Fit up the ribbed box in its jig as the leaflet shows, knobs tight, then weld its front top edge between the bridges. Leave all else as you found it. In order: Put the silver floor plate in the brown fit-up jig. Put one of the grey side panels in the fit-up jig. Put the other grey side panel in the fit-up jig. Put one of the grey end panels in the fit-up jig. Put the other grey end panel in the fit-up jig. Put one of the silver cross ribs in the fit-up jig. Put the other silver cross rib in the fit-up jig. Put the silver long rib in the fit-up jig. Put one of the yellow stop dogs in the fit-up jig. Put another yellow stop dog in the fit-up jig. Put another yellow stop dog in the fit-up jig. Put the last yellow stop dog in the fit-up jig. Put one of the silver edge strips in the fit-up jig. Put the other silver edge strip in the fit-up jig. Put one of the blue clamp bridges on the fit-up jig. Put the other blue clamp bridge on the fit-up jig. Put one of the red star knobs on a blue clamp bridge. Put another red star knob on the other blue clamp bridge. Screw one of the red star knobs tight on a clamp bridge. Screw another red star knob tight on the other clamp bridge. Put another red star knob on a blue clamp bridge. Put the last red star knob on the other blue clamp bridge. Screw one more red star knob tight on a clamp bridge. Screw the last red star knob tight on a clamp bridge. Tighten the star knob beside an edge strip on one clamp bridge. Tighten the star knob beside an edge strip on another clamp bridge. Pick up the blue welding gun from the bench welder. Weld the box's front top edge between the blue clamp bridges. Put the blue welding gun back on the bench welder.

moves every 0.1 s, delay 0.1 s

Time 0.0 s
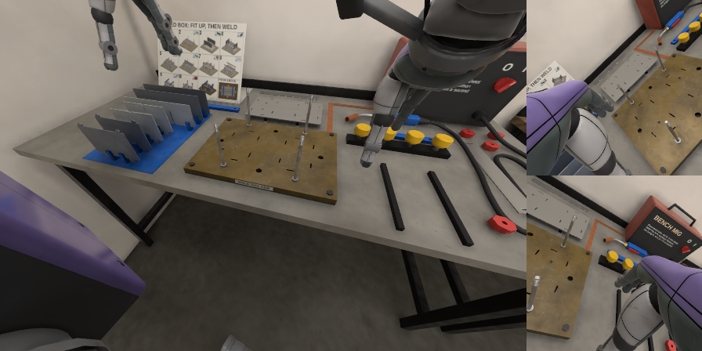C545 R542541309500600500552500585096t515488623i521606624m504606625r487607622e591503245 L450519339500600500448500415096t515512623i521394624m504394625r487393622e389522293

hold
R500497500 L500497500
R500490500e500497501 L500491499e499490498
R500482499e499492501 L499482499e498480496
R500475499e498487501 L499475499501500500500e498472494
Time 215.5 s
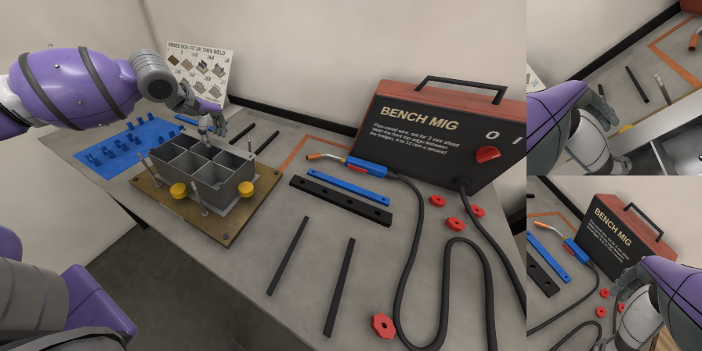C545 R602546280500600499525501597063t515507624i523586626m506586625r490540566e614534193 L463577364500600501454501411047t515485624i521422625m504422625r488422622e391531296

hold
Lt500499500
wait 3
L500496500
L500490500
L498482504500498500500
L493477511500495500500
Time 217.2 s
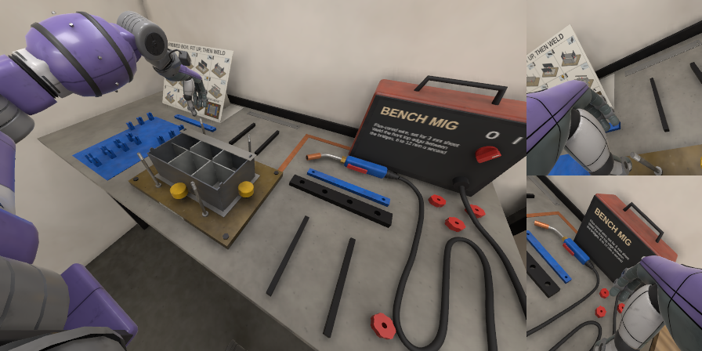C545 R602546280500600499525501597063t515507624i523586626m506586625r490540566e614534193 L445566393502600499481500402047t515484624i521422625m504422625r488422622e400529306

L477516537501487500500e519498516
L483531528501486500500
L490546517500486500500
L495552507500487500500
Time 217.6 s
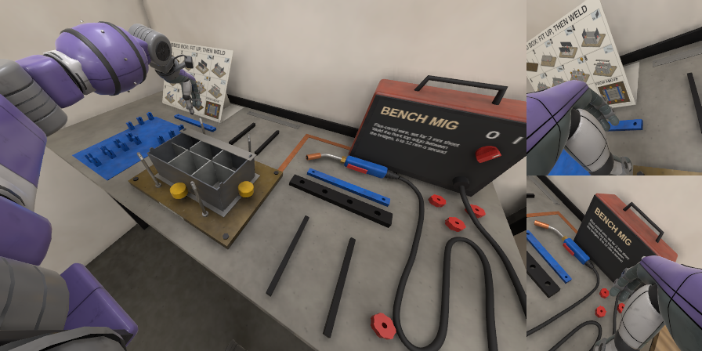C545 R602546280500600499525501597063t515507624i523586626m506586625r490540566e614534194 L437574407502600499500499400047t515484624i521422625m504422625r488422622e408529312

L499550501501489500500
L500540499501491500500
L500526500501494500500
L500512500
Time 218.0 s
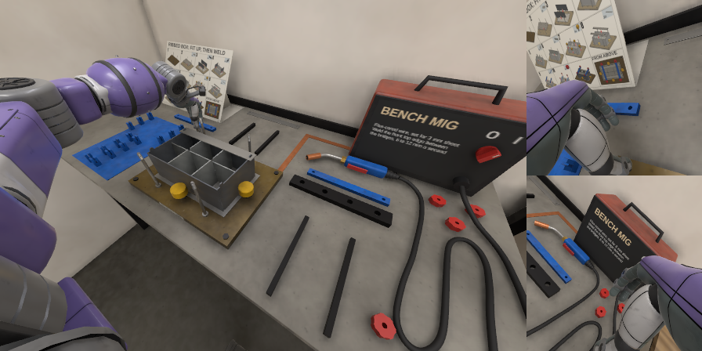C545 R602546280500600499525501597063t515507624i523586626m506586625r490540566e614534194 L436593408503600500515499401047t515484624i521422625m504422625r488422622e410534314

L500503500
hold
hold
B500501499
B499503496
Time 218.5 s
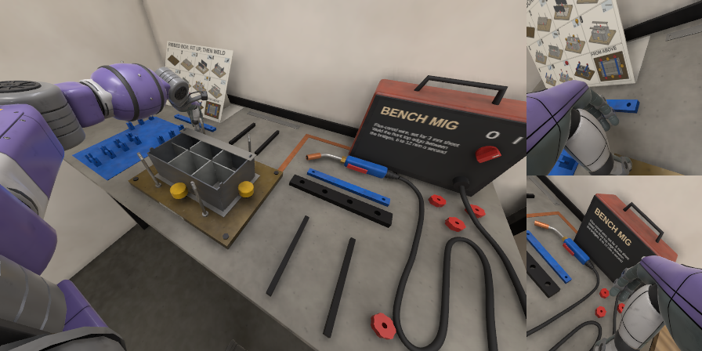C545 R602546280500600499525501597063t515507624i523586626m506586625r490540566e614534194 L436595408503600500516500401047t515484624i521422625m504422625r488422622e411535314

B498507492
L500500500 B497511487
B497515482
B496519478
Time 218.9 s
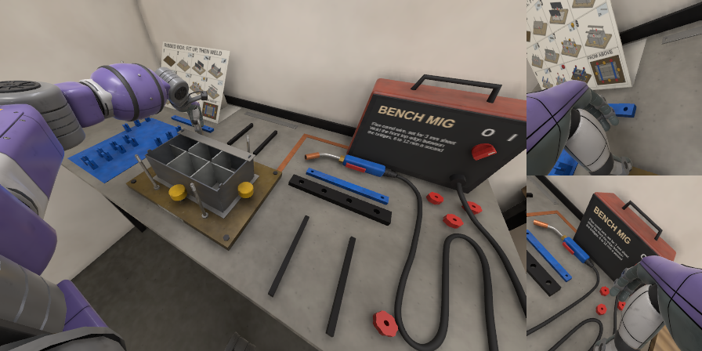C545 R602546280500600499525501597063t515507624i523586626m506586625r490540566e615534194 L436595408503600500516500401047t515484624i521422625m504422625r488422622e410535314

B495523475
B494526470
B494529466
B493531464
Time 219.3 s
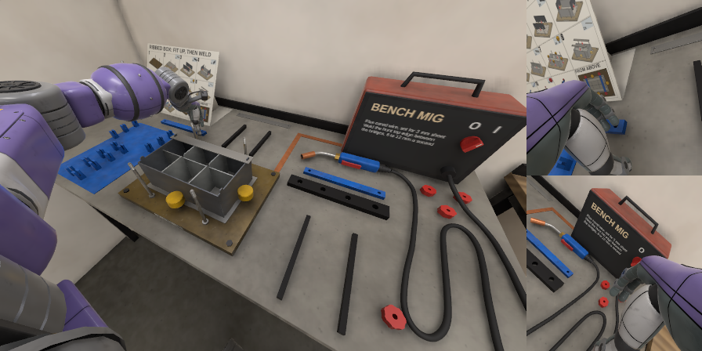C545 R602546280500600499525501597063t515507624i523586626m506586625r490540566e616534195 L436595408503600500516500401047t515484624i521422625m504422625r488422622e411535313

B493534461
B492537458
B492539456
B492539455
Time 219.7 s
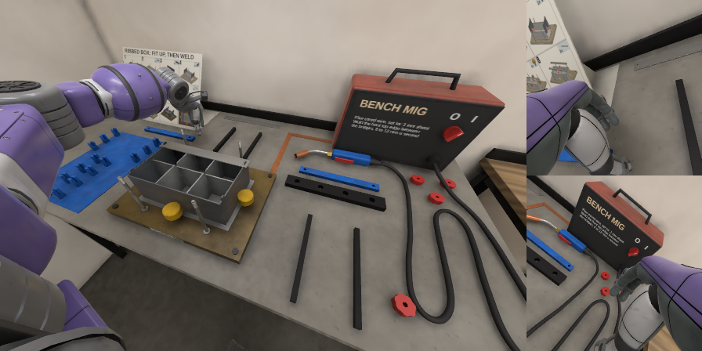C545 R602546280500600499525501597063t515507624i523586626m506586625r490540566e616534195 L436595408503600500516500401047t515484624i521422625m504422625r488422622e411535313

B492540453
B492541452
B491542452
B491541452
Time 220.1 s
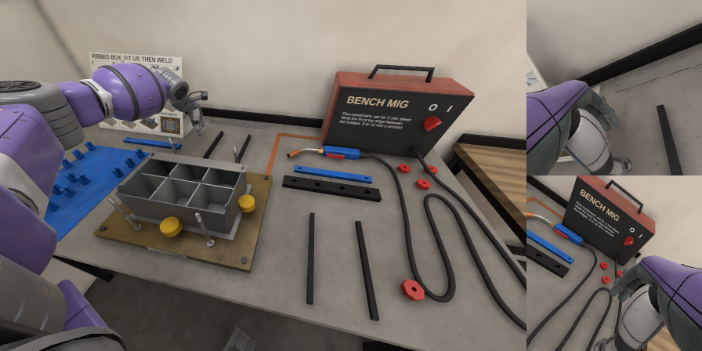C545 R602546280500600500525501597063t515507624i523586626m506586625r490540566e616534195 L436595408503600500516500401047t515484624i521422625m504422625r488422622e411535312

B492541453
B493539455
B492538456
B492536458
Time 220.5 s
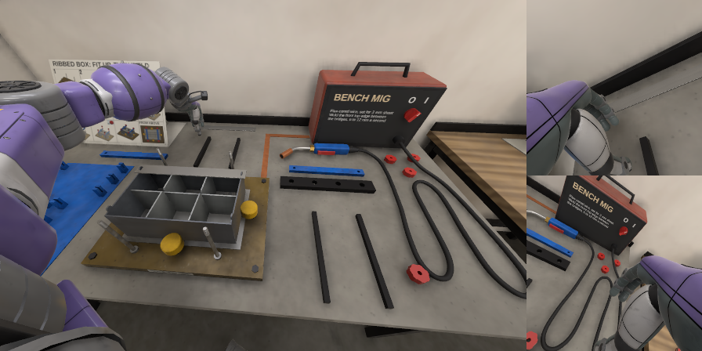C545 R602546280500600499525501597063t515507624i523586626m506586625r490540566e616534195 L436595408503600500516500401047t515484624i521422625m504422625r488422622e411535312

B493534460
B493532463
B493530465
B494526470
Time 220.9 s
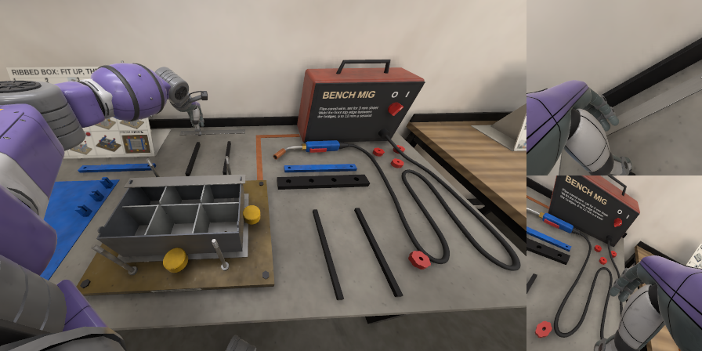C545 R602546280500600499525501597063t515507624i523586626m506586625r490540566e616534195 L436595408503600500516500401047t515484624i521422625m504422625r488422622e411535313

B495523473
B496520477
B497516481
B497512486
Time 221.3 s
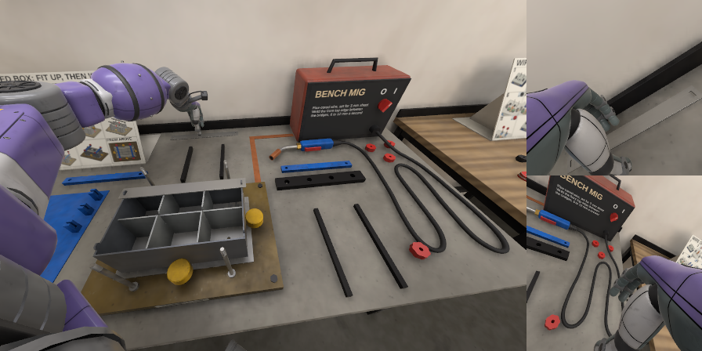C545 R602546280500600499525501597063t515507624i523586626m506586625r490540566e615534194 L436595408503600500516500401047t515484624i521422625m504422625r488422622e411535313

B498509490
B499505495
hold
hold
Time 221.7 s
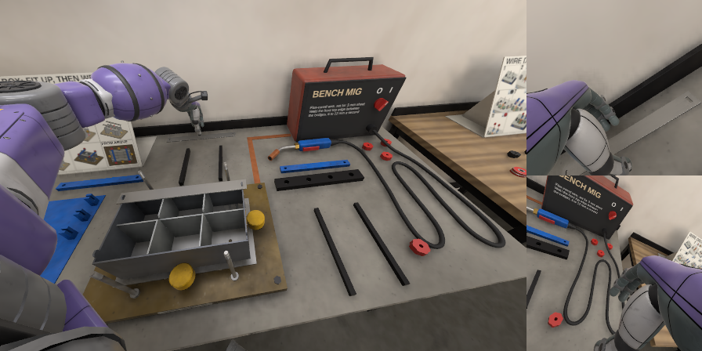C545 R602546280500600499525501597063t515507624i523586626m506586625r490540566e614534194 L437595408503600500516500401047t515484624i521422625m504422625r488422622e411535314

hold
hold
hold
hold
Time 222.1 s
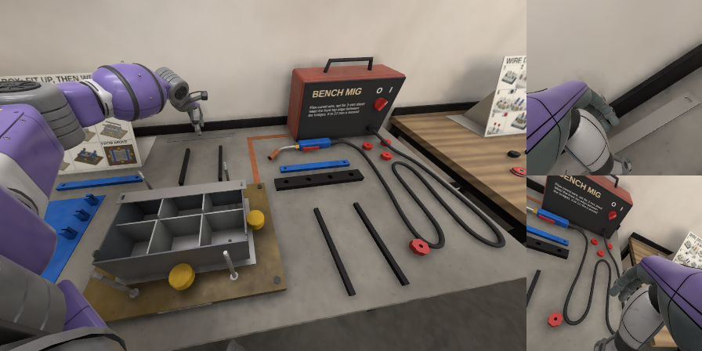C545 R602546280500600499525501597063t515507624i523586626m506586625r490540566e614534194 L436595408503600500516500401047t515484624i521422625m504422625r488422622e411535314

hold
Lt500503500i500497500m500497500r500497500
Lt500509500i500491500m500492500r500492500
Lt500510500i500491500m500491500r500491500
Lt500507500
hold
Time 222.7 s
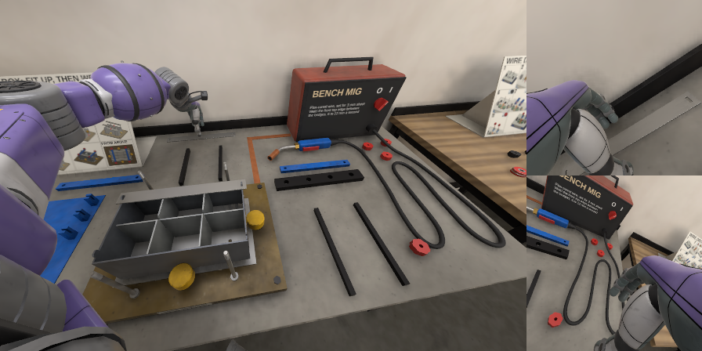C545 R602546280500600499525501597063t515507624i523586626m506586625r490540566e614534194 L436595408503600500516500401061t515491624i521415625m504415625r488415622e411535314

hold
L500501500
L498507502
L496513503
L496519502
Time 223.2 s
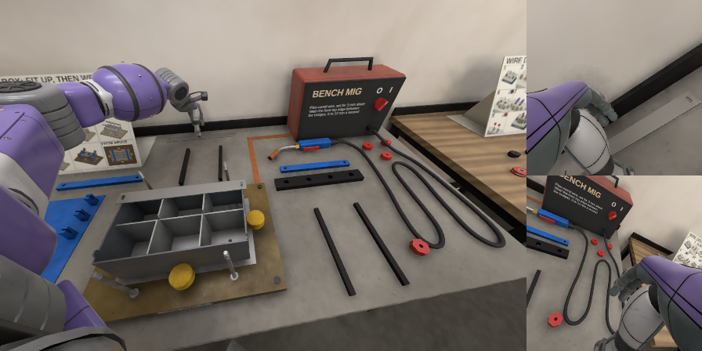C545 R602546280500600499525501597063t515507624i523586626m506586625r490540566e614534194 L436596408503600500516500401066t515494624i521413625m504413625r488412622e411535315

L497521501
L499519500
L500514500
L500509500
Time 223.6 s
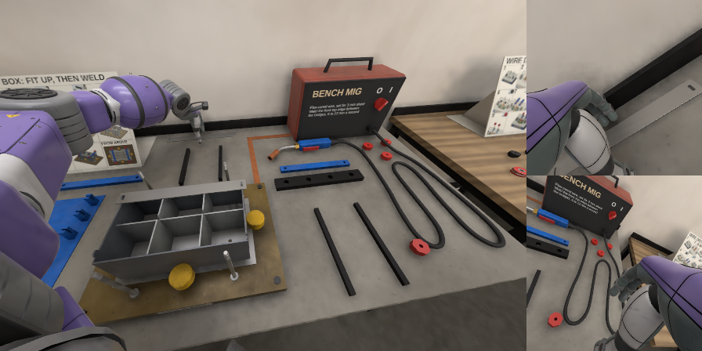C545 R602546280500600499525501597063t515507624i523586626m506586625r490540566e614534194 L435604409503600500516500401066t515494624i521413625m504413625r488412622e412538315

L500506500
L500503500
hold
hold
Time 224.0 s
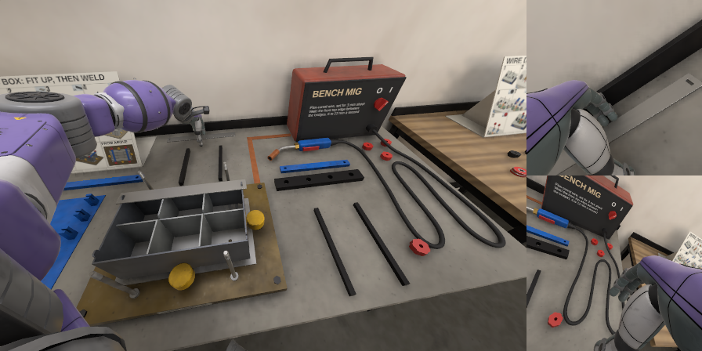C545 R602546280500600499525501597063t515507624i523586626m506586625r490540566e614534194 L435606409503600500516500401066t515494624i521413625m504413625r488412622e413539315

Lt500493500i500506500m500506500r500505500
Lt500487500i500511500m500511500r500511500
Lt500487500i500512500m500512500r500511500
Lt500489500i500512500m500512500r500512500
Lt500491500i500511500m500511500r500511500
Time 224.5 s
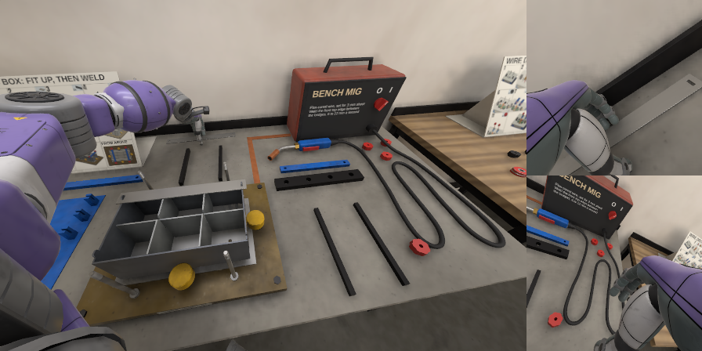C545 R602546280500600499525501597063t515507624i523586626m506586625r490540566e614534194 L435606409503600501516500401046t515483624i521422625m504421625r488421622e413539315

Lt500495499i500504499m500501500r500505499
Lt501484496i500510498m500504499r500504499
Lt502474492i500515496m500508498
L500500500t503474491i499517496m500510498r500504500
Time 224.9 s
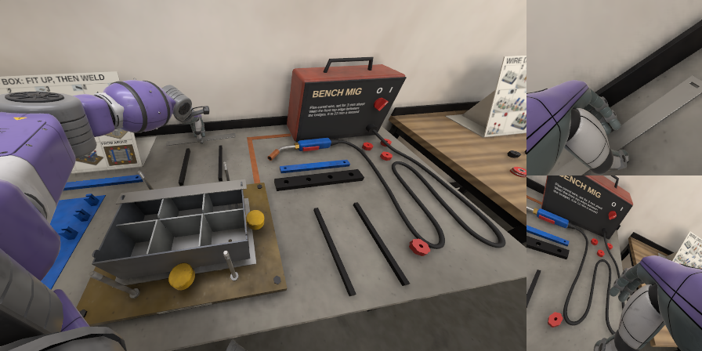C545 R602546280500600499525501597063t515507624i523586626m506586625r490540566e614534194 L435606409503600500516500401028t515473623i521431625m504428625r488430621e413539315

Lt502482493i499512496m500508498r500505500
Lt498519506i500490503m500497502r500500501
L500500500r500498500
hold
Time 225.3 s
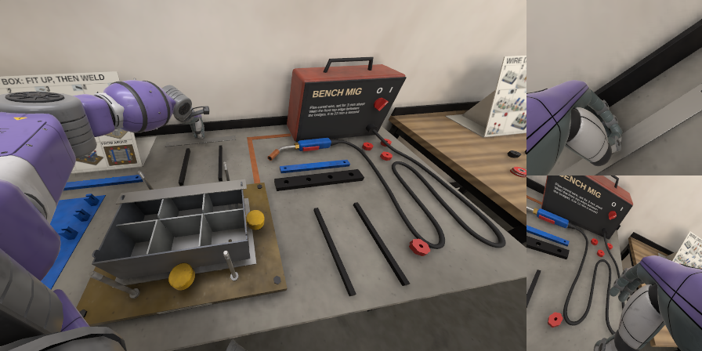C545 R602546280500600499525501597063t515507624i523586626m506586625r490540566e614534194 L435606409503600500516500401000t516454618i520442623m504438623r488435621e413539315

L500501500t499510503
Lt500507502
Lt500506502
L500502499500500500500t500507501
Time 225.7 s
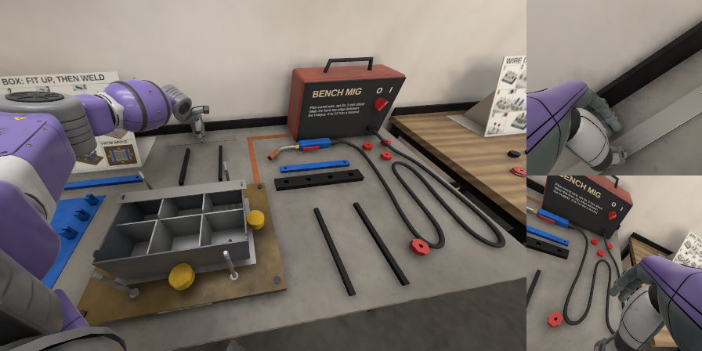C545 R602546280500600499525501597063t515507624i523586626m506586625r490540566e614534194 L435606409503600500516500401023t515471624i521433625m504433625r488432621e413539316

hold
L500501500
Lt500501500
L500500500
L500501500t500498500
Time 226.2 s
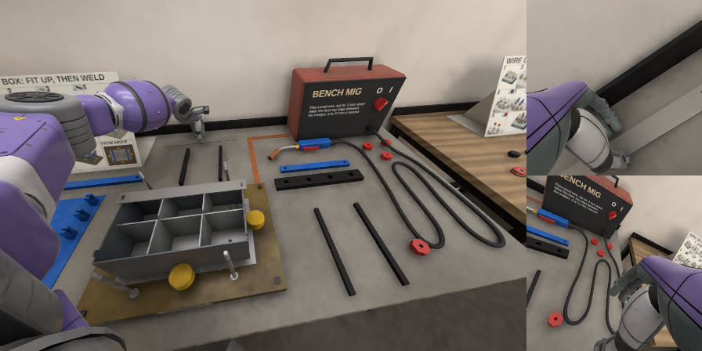C545 R602546280500600499525501597063t515507624i523586626m506586625r490540566e614534194 L435606409503600500516500401029t515477625i521433625m504433625r488432621e413539315

Lt500497500
Lt500497500
Lt500497499
Lt500497499
Lt500497499
Lt500495500i500505500m500505500r500504500
hold
Li500505500m500505500r500504500
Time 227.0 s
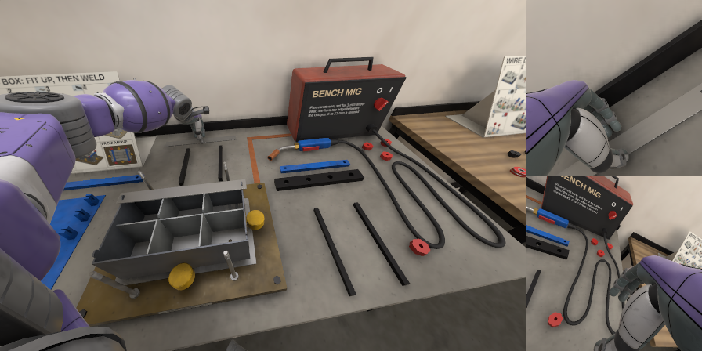C545 R602546280500600499525501597063t515507624i523586626m506586625r490540566e614534194 L435606409503600500516500401024t515473624i521433625m504433625r488433621e413539315

Lt500501500i500505500m500505500r500504500
Lt500501500i500505500m500505500r500504500
Li500505500m500505500r500504500
Li500505500m500506500r500504500
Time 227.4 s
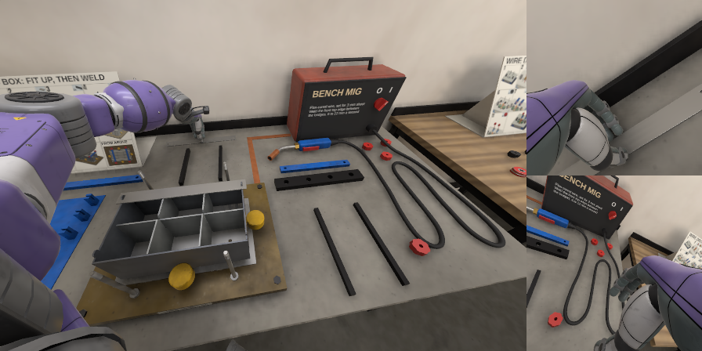C545 R602546280500600499525501597063t515507624i523586626m506586625r490540566e614534194 L435606409503600500516500401017t515472624i521440625m504440626r488438621e413539315

Li500505500m500506500r500504500
Li500505500m500506499r500504500
Lt500492499i500503499m500503499r500506500
L500503500t502480495i500508497m501505497r500507500
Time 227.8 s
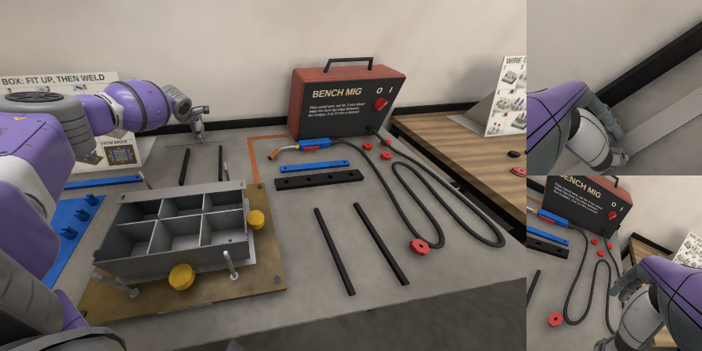C545 R602546280500600499525501597063t515507624i523586626m506586625r490540566e614534194 L435606409503600501516500401014t515474625i521446626m504444626r488443621e413539315

Lt503469489i499513493m501508495
L500502500t504465486i499515492m501510495
L500502500
Lt503476489i499506497
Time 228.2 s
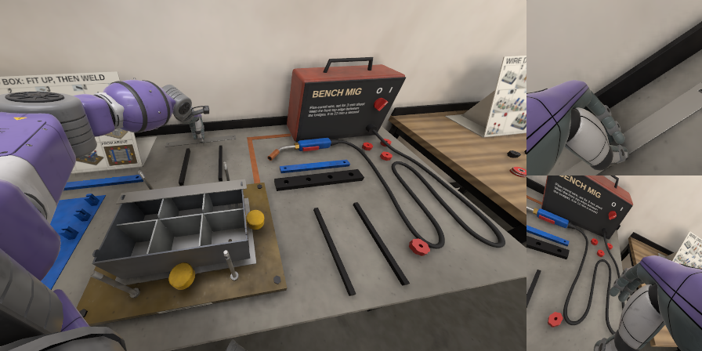C545 R602546280500600499525501597063t515507624i523586626m506586625r490540566e614534194 L435606409503600501516500401000t516464623i520456621m504443626r488450621e413539316

Lt504479491i498511496m500504499r500499500
Lt501505503i500494503m499497503
Lt501501503i502498502m499498503
Lt501499502
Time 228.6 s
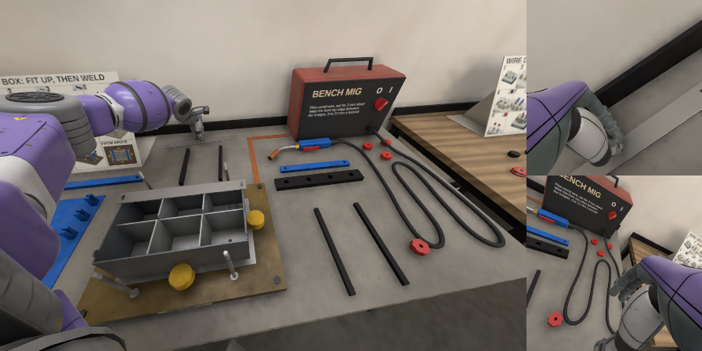C545 R602546280500600499525501597063t515507624i523586626m506586625r490540566e614534194 L435606409503600501516500401000t514460622i520451624m504451623r488449621e413539315

Lt501497501m500499501
Lt501497500m501500500
L500500500t502486495i499508497m501504498
Lt504475488i498515493m501507496
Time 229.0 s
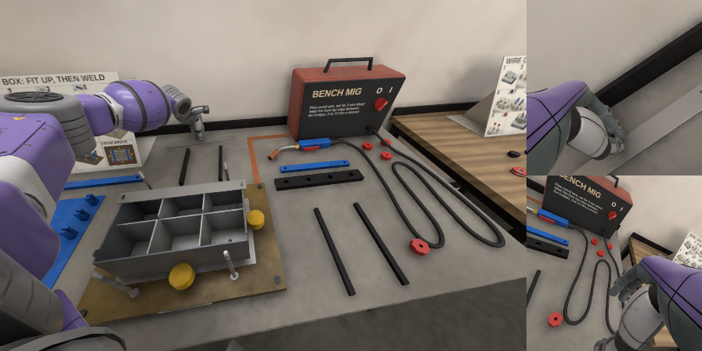C545 R602546280500600499525501597063t515507624i523586626m506586625r490540566e614534194 L435606409503600500516500401000t514460624i521449625m504450625r488449621e413539316

L500501501t504471485i498517492m500508495
hold
hold
Lt505475487
